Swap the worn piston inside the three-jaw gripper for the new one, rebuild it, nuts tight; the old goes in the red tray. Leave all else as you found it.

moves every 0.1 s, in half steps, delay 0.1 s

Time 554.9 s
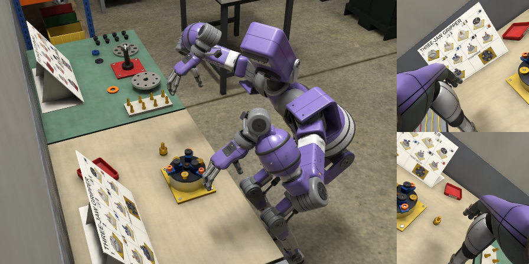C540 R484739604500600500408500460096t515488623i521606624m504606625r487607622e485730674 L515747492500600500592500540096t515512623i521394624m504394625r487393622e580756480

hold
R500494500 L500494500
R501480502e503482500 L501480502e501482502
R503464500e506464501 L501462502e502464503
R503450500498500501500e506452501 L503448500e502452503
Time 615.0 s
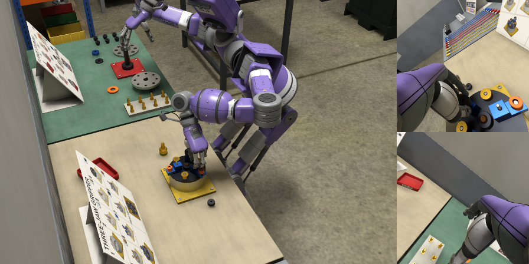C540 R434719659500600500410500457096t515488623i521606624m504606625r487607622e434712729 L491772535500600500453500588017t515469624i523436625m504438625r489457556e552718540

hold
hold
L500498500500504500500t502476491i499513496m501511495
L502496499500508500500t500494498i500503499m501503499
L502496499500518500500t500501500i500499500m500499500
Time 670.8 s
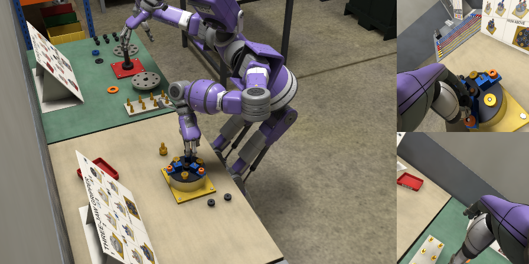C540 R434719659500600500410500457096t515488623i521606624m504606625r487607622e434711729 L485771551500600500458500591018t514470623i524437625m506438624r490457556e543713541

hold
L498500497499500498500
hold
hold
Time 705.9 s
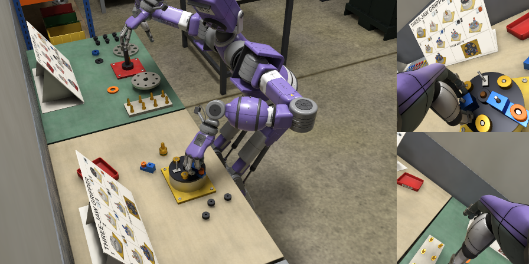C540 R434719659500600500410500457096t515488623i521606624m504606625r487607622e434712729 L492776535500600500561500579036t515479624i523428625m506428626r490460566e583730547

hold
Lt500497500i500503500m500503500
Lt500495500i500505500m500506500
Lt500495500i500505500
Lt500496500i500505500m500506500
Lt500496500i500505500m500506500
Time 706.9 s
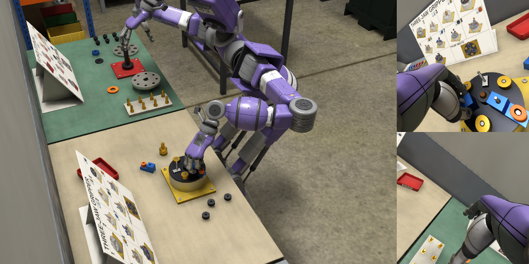C540 R434719659500600500410500457096t515488623i521606624m504606625r487607622e434712729 L492776535500600500561500579020t515472625i524437626m506437626r490460566e583730547

Lt502476491i498510496m500510495r500500497
Lt502474490i498512496m499512494
Lt502475491i498513496m499514494r500500497
Lr500500497
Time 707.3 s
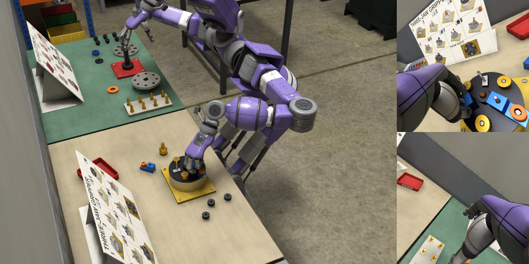C540 R434719659500600500410500457096t515488623i521606624m504606625r487607622e434712729 L492776535500600500561500579018t516470624i523437625m507438625r490460563e583730547

hold
Lr500500497
L500496500
L500484500
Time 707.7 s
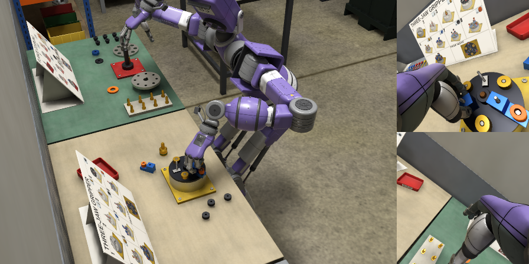C540 R434719659500600500410500457096t515488623i521606624m504606625r487607622e434712729 L492776535500600500561500579018t515470624i523438625m506438625r490460560e583730547

L500468500r500499498
L500460500
L500458500
L500458500r500499499
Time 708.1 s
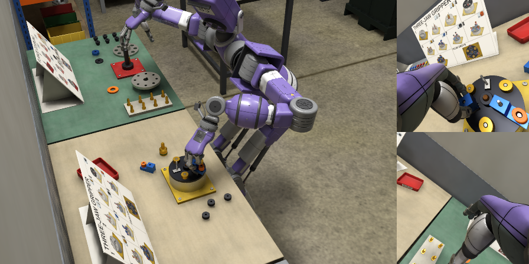C540 R434719659500600500410500457096t515488623i521606624m504606625r487607622e434712729 L492771535500600500561500579017t515470624i523438625m506438625r490459558e582729547

L498458497
L489462476
L478466449r500499499
L466480418
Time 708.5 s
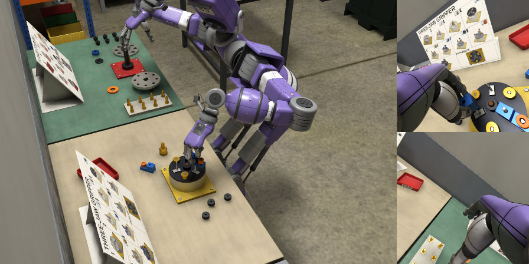C540 R434719659500600500410500457096t515488623i521606624m504606625r487607622e434712729 L491763533500600500561500579017t515470624i523438625m506438625r490458557e581728546

L458494398
L454500389
L451502389
L447512387
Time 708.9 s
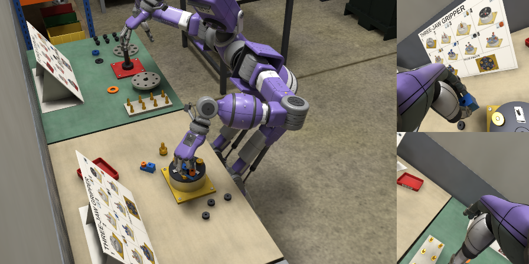C540 R434719659500600500410500457096t515488623i521606624m504606625r487607622e434712729 L483760514500600500561499579017t515470624i523438625m506438625r490457556e572724543

L449528393e427478488
L457556404
L466578418
L477602444
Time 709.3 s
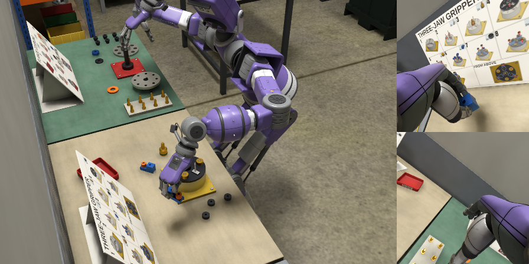C540 R434719659500600500410500457096t515488623i521606624m504606625r487607622e434712729 L473766492500600501561499579017t515470624i523438625m506438625r490457556e557720540

L485610461
L494598482
L498582494e480520498
L499554498e490512500
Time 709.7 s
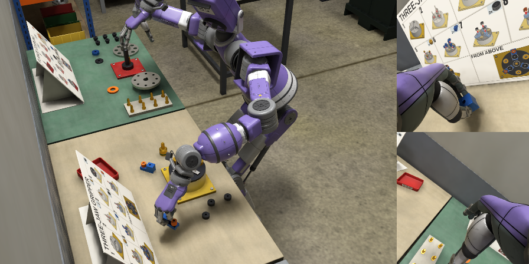C540 R434719659500600500410500457096t515488623i521606624m504606625r487607622e434712729 L469786483500600500561500579017t515470624i523438625m506438625r490457556e548725539

L499530498e493504501
L500512500
hold
hold
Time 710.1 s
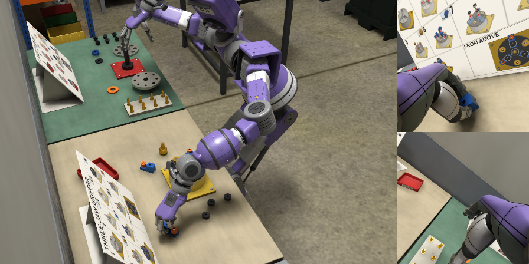C540 R434719659500600500410500457096t515488623i521606624m504606625r487607622e434712729 L469794483500600500561500579017t515470624i523438625m506438625r490457556e547726539

hold
L500502500t501481494i499509497m499510496
Lt500493498i500503499m500503499
L500500500t500501500i500499500m500499500
Lt500501500i500499500m500499500
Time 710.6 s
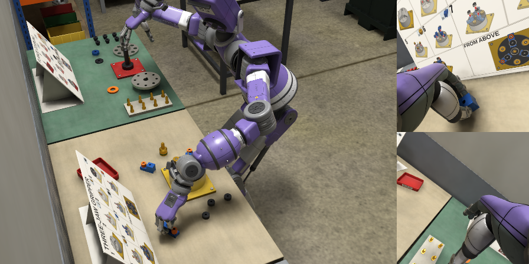C540 R434719659500600500410500457096t515488623i521606624m504606625r487607622e434712729 L469794483500600500561500579018t515471624i523438625m506438626r490457556e547726539

Lt500501500i500498500m500498500
Lt500502500i500498500m500498500
Lt500505500i500494500m500493500r500501502
Lt500507500i500493500m500492500r500501505
Lt500504500i500494500r500503506
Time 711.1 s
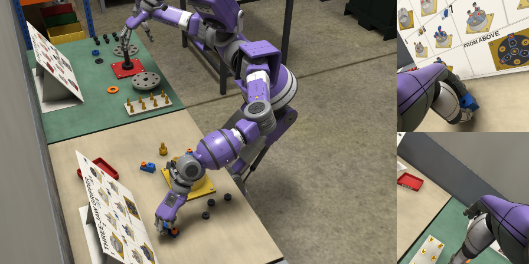C540 R434719659500600500410500457096t515488623i521606624m504606625r487607622e434712729 L469794483500600500561500579029t515476624i523432626m506432626r490458557e547726539

Lr500502506
Lr500501505
L500498500
L500494500r500500502
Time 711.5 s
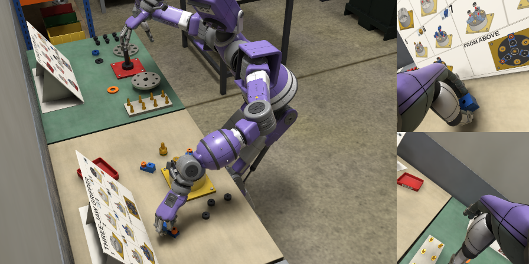C540 R434719659500600500410500457096t515488623i521606624m504606625r487607622e434712729 L469794483500600500561500579036t515479624i524428626m506428626r490460564e547726539

L500484500
L500470500r500500501
L502446503500508500500
L504424512500518500500
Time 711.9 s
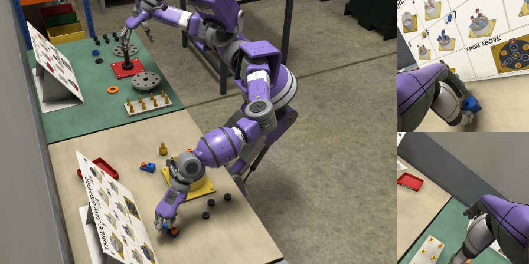C540 R434719659500600500410500457096t515488623i521606624m504606625r487607622e434712729 L469790483500600500561500579036t515479624i524428626m506428626r490460566e547726539

L511406537500530500500
L516402566502540499500
L523414591502548499500
L527438609503552500500
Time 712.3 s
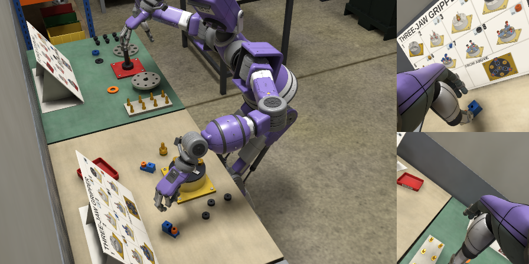C540 R434719659500600500410500457096t515488623i521606624m504606625r487607622e434712729 L471771492500600499577501563036t515479624i524428626m506428626r490460566e556722540

L529464625503554500500
L530484629502556499500
L531498633502556499500
L534504634502554499500
